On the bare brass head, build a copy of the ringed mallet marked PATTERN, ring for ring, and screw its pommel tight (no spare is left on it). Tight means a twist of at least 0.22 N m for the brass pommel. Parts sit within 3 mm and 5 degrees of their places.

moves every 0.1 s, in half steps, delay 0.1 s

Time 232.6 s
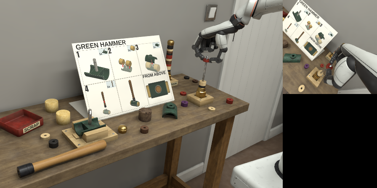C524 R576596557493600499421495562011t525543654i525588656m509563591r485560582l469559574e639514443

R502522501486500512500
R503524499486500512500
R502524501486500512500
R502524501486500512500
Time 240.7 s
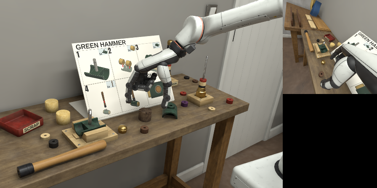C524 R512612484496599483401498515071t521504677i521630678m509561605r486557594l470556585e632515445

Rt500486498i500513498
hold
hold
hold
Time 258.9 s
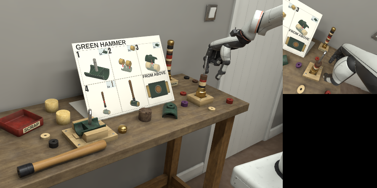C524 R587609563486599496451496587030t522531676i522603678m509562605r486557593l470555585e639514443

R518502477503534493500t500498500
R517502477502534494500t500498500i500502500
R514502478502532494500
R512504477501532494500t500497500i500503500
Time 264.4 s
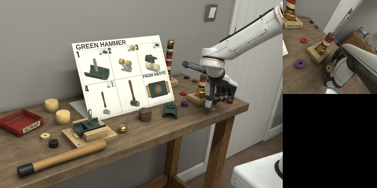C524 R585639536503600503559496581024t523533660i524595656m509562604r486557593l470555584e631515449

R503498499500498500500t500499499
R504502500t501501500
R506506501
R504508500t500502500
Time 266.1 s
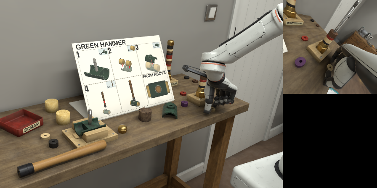C524 R586643536503600503558496581023t524536654i524597656m509562606r486557594l470555585e629515450

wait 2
Rt500504500i500496500
Rt500506500i500495500
Ri500495500
Ri500495500
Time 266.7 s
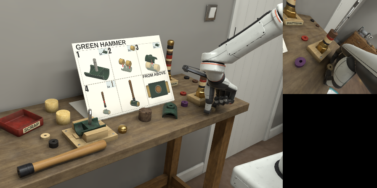C524 R586643536503600503558496581016t524540654i524593656m509562606r486557594l470555585e629515450

Ri500495500
Rt500501500i500495500
Rt500503500i500495500
R503500499t500499500i500499500
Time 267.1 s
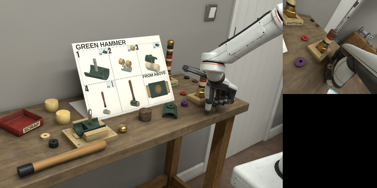C524 R586643536503600503558496581012t524542655i525588657m509562606r486557594l470555585e629515450

R503502499t500501499i500498498m500500498r500500498l500500498
Rt501502499i501497498m500499495r500500496l501500496
R501502498t501505499i501496499r500500496l501501496
Rm500500495r500500496l501501496
Rm500500495r500500496l501501496
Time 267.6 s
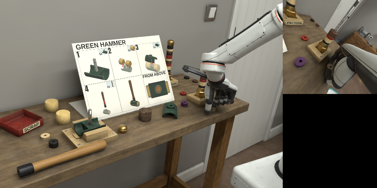C524 R586643536503600503558496581011t524542654i525587656m509561601r486557590l470556581e629515450

R502502501t500503499m500500496r500501496l500501497
Rm500500496r500501496l500501497
hold
Rm500501497r499501497l500501498
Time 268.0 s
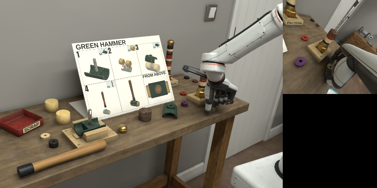C524 R586643536503600503558496581010t524542654i525587656m509561596r486558585l470557577e629515450

hold
Rm500502498r500502498l500501499
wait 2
R500496500
R501492498
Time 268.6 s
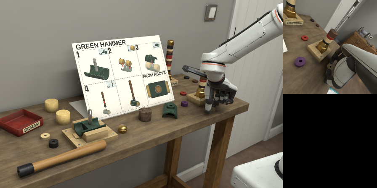C524 R586643536503600503558496581012t524542654i525587656m509564592r486560582l469559574e629515450

R501486498
R502482501
hold
hold
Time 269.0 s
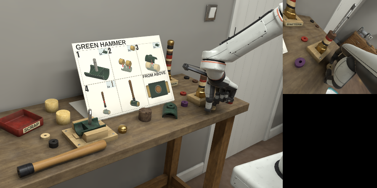C524 R586640536503600503558496581012t524542654i525587657m509564592r486560582l469559574e630515449

R501498498
hold
hold
R503488499501498498500
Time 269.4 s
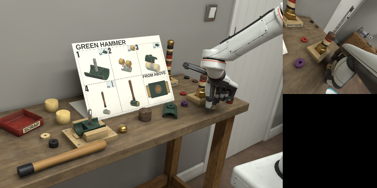C524 R586640536503600503558496581012t524542654i525587657m509564592r486560582l469559574e631515449

R503474497500496500500
R504456495500494500500
R505444493500490500500
R505436493500484500500
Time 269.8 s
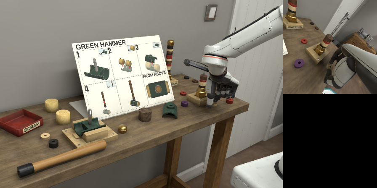C524 R586635535503600503556495583012t524542654i525587657m509564592r486560582l469559574e634515445

R506430496500480500500
R505428498500476500500
R505430498500472500500
R506434501500470500500
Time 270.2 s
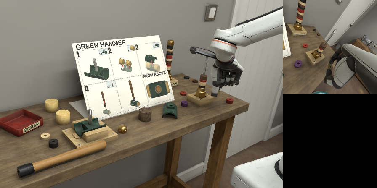C524 R587620534502600504543495590012t524542654i525587657m509564592r486560582l469559574e645515436

R508440501500470500500
R506444501500468500500
R504448500499470502500
R501450503499470502500
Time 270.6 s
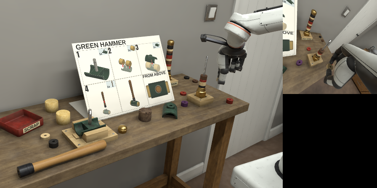C524 R588607534502600505521495598012t524542654i525587657m509564592r486560582l469559574e654517426

R499454506500470500500
R496456509500470500500
R494458513500470500500
R493460517500470500500
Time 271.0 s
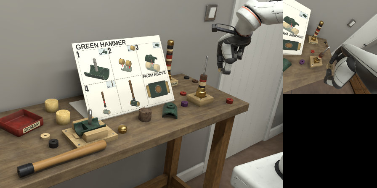C524 R588597535501600504498496600012t524542654i525587657m509564592r486560582l469559574e656519419

R491464520499470502500t501504499
R490468524499470502500
R489474526499470502500
R488480528501468503500
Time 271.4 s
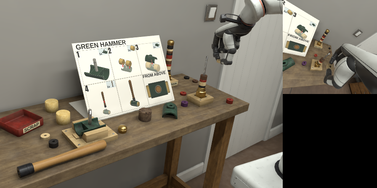C524 R586589540500600504475497597011t524543654i525587657m509564592r486560582l469559574e653518419

R488488528502470501500
R486496529502470501500
R483500530499470502500
R481502535499470502500
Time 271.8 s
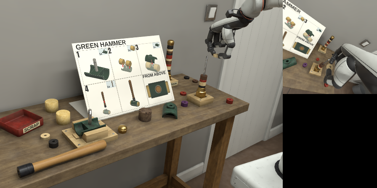C524 R582586546500600504453496588011t525543654i525587657m509564592r486560582l469559574e648517424

R479504539501470503500
R479504534501474503500
R483504530499480502500
R487504520499486502500
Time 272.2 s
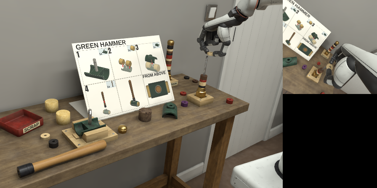C524 R578586554498600504435496576011t525543654i525587657m509564592r486560582l469559574e642515434

R493504512501490503500
R498500504
hold
hold
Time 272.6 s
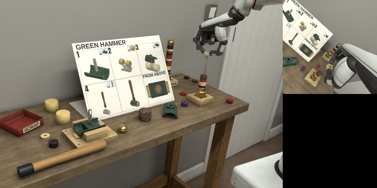C524 R575587557498600503429496570011t525543654i525587657m509564592r486560582l469559574e640514439

hold
hold
R501504498
R501508498
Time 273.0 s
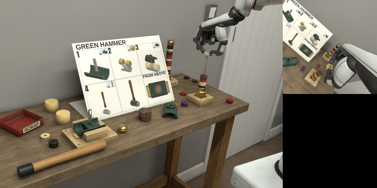C524 R575587557497600504429495570011t525543654i525587657m509564592r486560582l469559574e640514439

R503508499
R503506499
R502504501
R500504500
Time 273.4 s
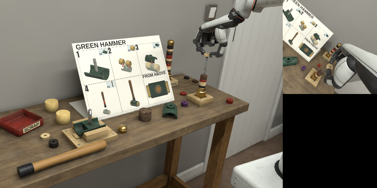C524 R576589557497600503429495570011t525543654i525587657m509564592r486560582l469559574e640514439

R501504498
R503504499
R503506499
R501508498
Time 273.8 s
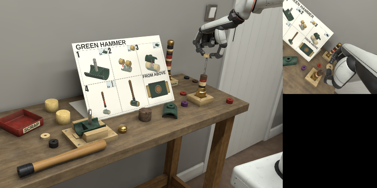C524 R576590557497600504429495570011t525543654i525587657m509564592r486560582l469559574e640514439

R501508498
R500506500
R502506501
R503506499
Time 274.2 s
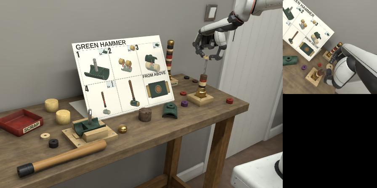C524 R575592557497600503429496570011t525543654i525587657m509564592r486560582l469559574e640514439

R503504499
hold
hold
R503510499494500504500
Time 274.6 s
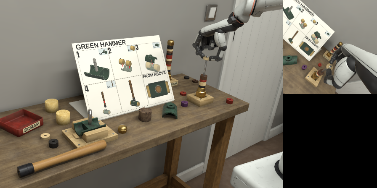C524 R576593557497600504429495570011t525543654i525587657m509564592r486560582l469559574e640514439

R502520501490500509500
R502526501488500512500
R504524502488500512500
R504526502489500510500
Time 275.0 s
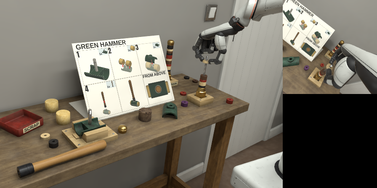C524 R575597556491599496429496570011t525543654i525587657m509564592r486560582l469559574e639514442

R502524501492500509500
R501524498495500507500
R503522499
R503524499
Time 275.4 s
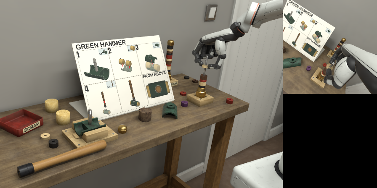C524 R575602556485598491429496571011t525543654i525587657m509564592r486560582l469559574e638515446

R503526499
R503524499
R503522499
R503516499
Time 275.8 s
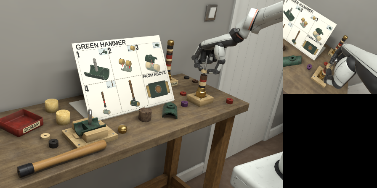C524 R576608556485598491429496571011t525543654i525587657m509564592r486560582l469559574e637515448

R501510498
R501504498
R501502498
Ri500496498
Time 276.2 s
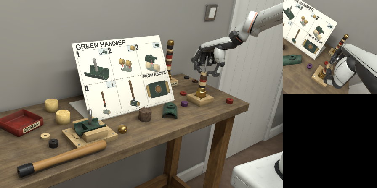C524 R575610556485598491429496571011t525543654i525587657m509564592r486560582l469559574e637515448

hold
hold
Rt500501500i500498499
Rt500500499i500500501
Rt500499500i500501500
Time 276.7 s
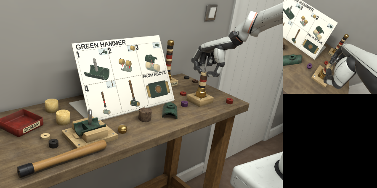C524 R575610556485599491429496571011t525543654i525587657m509564592r486560582l469559574e637515448

Rt500498500i500502500
Rt500497500i500502499
Rt500497500i500503500
Rt499492501i499509500m500499505r500498503l500499502
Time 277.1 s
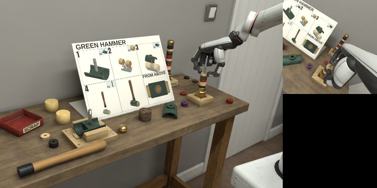C524 R575610556485599491429496571015t525540654i525590657m509564592r486560582l469559574e637515448

Rt499495501m500499508r500496505l499500504
Rm500499510r500498509l501498507
Rm500499507l501499504
Rm500500505r500501505l500500502
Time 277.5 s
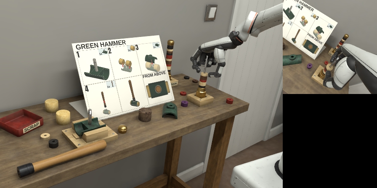C524 R575610556485598491429496571024t524534655i524598657m509562600r486556588l469558579e637515448

Rl500500502
Rr500500502
hold
Rl500499501
hold
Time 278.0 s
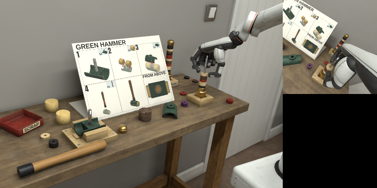C524 R575610556485599491429496571025t524534655i524598657m509562605r486557594l469556583e637515448

Rl501499501
R505498504l501499501
R512498512
R523496523
R533496529
R544500530t500501500i500499500
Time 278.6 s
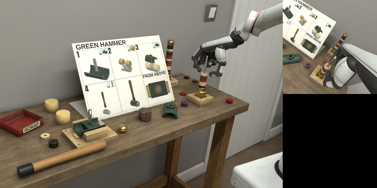C524 R578610559485599491429496571025t524534655i524598657m509562605r486557594l470555584e637515450

R553502523501500498500
R560510513504498495500
R561518500507496494500
R559528490508496492500
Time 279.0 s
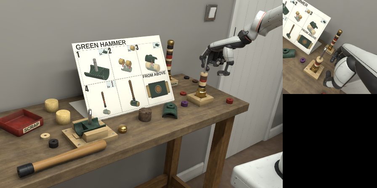C524 R589611564487599492429496570023t524535655i524598657m509562605r486557594l470555584e638515453

R557532483508496491500
R551538483508496491500
R546544485508496492500
R540550487505498493500
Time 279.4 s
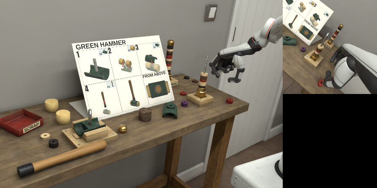C524 R601618562492600498426495567023t524535655i524598657m509562605r486557594l470555584e639515450

R533554488505498493500
R524554489
R517548490502498496500
R512538492
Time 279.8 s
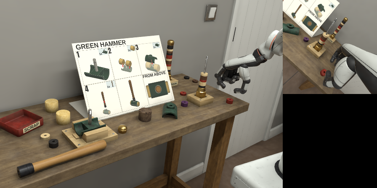C524 R609629560495600502425495566023t524535655i524597657m509562605r486557594l470555584e639515452

R506524496503500499500
R503512497
hold
hold
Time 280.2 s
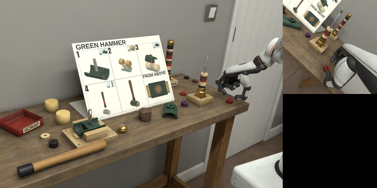C524 R610636559497600503425495565023t524535655i524597657m509562605r486557594l470555584e639515454

hold
R500502500
R498506499
R499510497
R500510496
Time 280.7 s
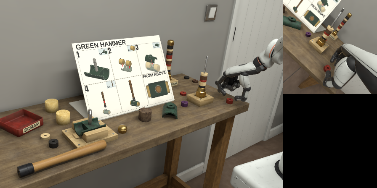C524 R610637559497600503425495566023t524535655i524597657m509562605r486557594l470555584e639515454

R501510498
R501510498
R499510497
R499510497501500498500
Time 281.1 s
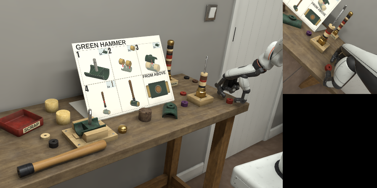C524 R610639559497600503425496566023t524535655i524597657m509562605r486557594l470555584e639516456

R500510500
R500508500500500500500
R500506500
R501506498
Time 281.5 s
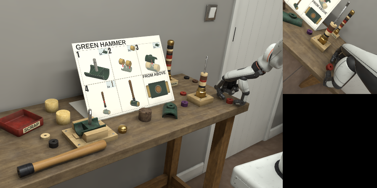C524 R610642559497600503425496566023t524535655i524597657m509562605r486557594l470555584e639516457

R501506498
R501504498
R500502500
R500498500
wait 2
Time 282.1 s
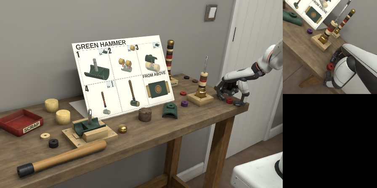C524 R610643559497600503425496566023t524535655i524597657m509562605r486557594l470555584e639516458

R501500498
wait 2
Rt500503500i500496500
Rt501505500i501495500
Ri501494500
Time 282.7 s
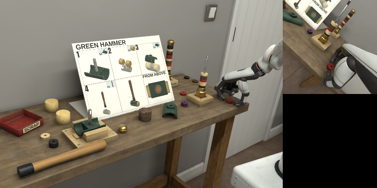C524 R610643558497600503425496566020t524537655i524595657m509562605r486557594l470555584e639516458

Ri501495500
Rt500502500i500495500
Rt500502500i500495500
Rt500503500i501494500
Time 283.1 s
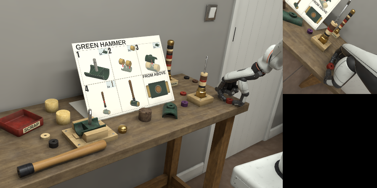C524 R610643558497600503425496566013t524541655i525589657m509562605r486557594l470555584e639516458

Rt500500499i501498499
Rt500502498i501497497m500500496r499501496l500501497
Rt500504498i500496497r500500496l501501496
Rm500500495r500500496
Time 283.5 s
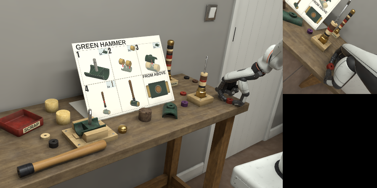C524 R610643558497600503425496566012t524541654i526587656m509562603r486558591l470556582e639516458

Rt500506499i500495499m500500495r500500496l501501496
Rr500500496
Ri501494498m500500496r500501496l500501497
Rm500500496r500501496l500501497
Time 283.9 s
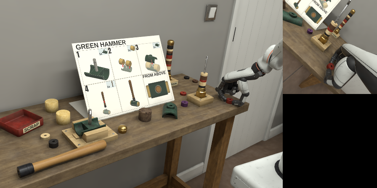C524 R610643558497600503425496566011t524542655i525587657m509562597r486557586l470557578e639516458

R500496500
R500484500m500500496r499501496l500501497
R503468499
R503452499m500501497r499501497l500501498
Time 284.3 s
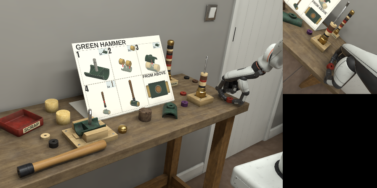C524 R610640559497600503425496566011t524542655i525587657m509562592r486559582l469559574e639516457

R500438500
R496428498m500501498r500502499
R494422498
R494420498
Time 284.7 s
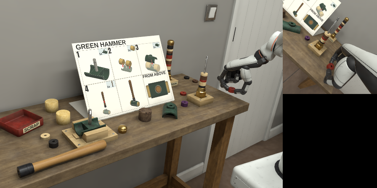C524 R610627559497600504425495566012t524542655i525587657m509564589r486560580l469559573e639515449

R493416497
R490418498
R486418498
R478422499
